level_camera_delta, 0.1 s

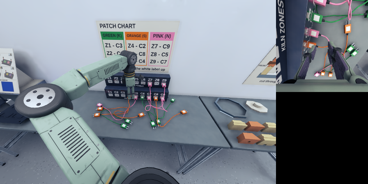R -50 405 481, 0 100 0, 18 0 -98, 36. Base. Camera 1359, 0 62 78, 100 0 0

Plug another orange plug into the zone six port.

R506498490500455500500
